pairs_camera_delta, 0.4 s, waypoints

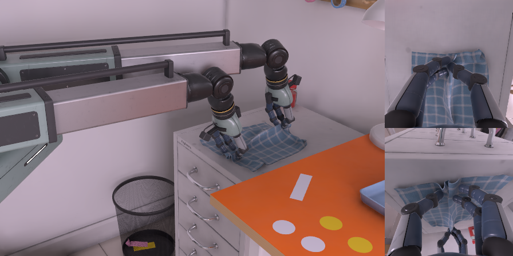R 112 63 1230, 22 70 68, -63 -43 64, 21, tips 0 -18 145, 12 26 146, -12 14 147. L 265 -15 1326, 22 73 65, 53 47 -71, 0, tips 0 5 146, 12 -4 148, -12 -8 146. Camera 1271, 0 -90 -44

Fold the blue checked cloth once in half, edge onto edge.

R: position x=-1 y=+2 z=+2 rotation rx=+1.0 ry=-0.4 rz=+0.9 grip=-9 thumb thumb_x=+0 thumb_y=+6 thumb_z=+0 index index_x=+0 index_y=+0 index_z=+0 middle middle_x=+0 middle_y=-8 middle_z=+0 | L: position x=+0 y=+0 z=+0 thumb thumb_x=+0 thumb_y=-11 thumb_z=-5 index index_x=+0 index_y=+12 index_z=-6 middle middle_x=+0 middle_y=+5 middle_z=-2
